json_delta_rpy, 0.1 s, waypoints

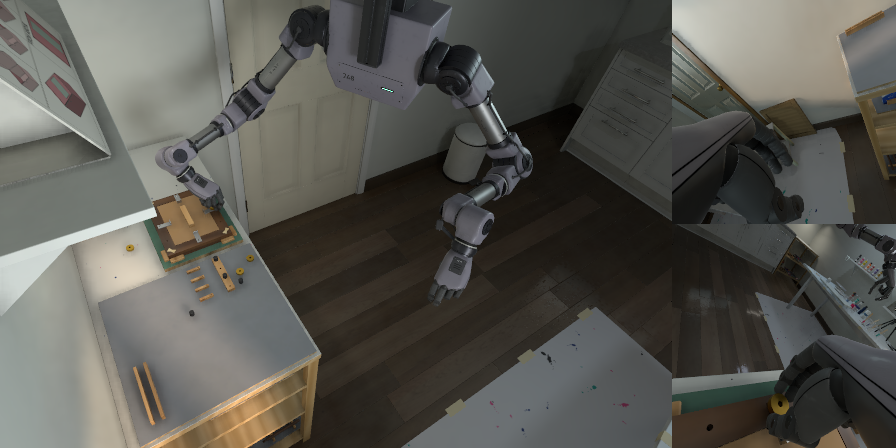R 358 -419 62, 1 3 -100, -28 96 3, 22, tips 15 29 124, 22 66 125, 5 65 125, -11 40 66, -27 38 59. L 403 402 203, 1 0 -100, -100 1 -1, 34, tips 15 -23 124, 23 -71 125, 5 -71 125, -11 -40 66, -27 -38 60. Base. Camera 1126 388 1142, -63 -26 -73, -46 88 8

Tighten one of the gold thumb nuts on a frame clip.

{"right": {"position": {"x": -1.9, "y": -0.9, "z": 0.8}, "rotation": {"roll": 0.0, "pitch": 0.7, "yaw": 3.5}, "grip": 0.18, "thumb": {"thumb_x": 0.0, "thumb_y": 3.3, "thumb_z": 0.0}, "index": {"index_x": 0.0, "index_y": -4.0, "index_z": 0.0}, "middle": {"middle_x": 0.0, "middle_y": 2.7, "middle_z": 0.1}, "ring": {"ring_x": -0.2, "ring_y": 0.0, "ring_z": -0.8}, "little": {"little_x": -0.1, "little_y": 0.0, "little_z": 0.1}}, "left": {"position": {"x": -0.8, "y": -0.5, "z": -0.4}, "rotation": {"roll": 0.1, "pitch": -0.3, "yaw": -0.9}, "thumb": {"thumb_x": -0.1, "thumb_y": -0.1, "thumb_z": 0.0}, "index": {"index_x": 0.1, "index_y": -0.1, "index_z": 0.0}, "middle": {"middle_x": 0.0, "middle_y": 0.1, "middle_z": -0.8}, "ring": {"ring_x": -0.1, "ring_y": 0.0, "ring_z": 0.1}, "little": {"little_x": -0.1, "little_y": -0.2, "little_z": -0.5}}, "base": {"forward": 0.0, "left": 0.1, "turn_left": 0.0}}
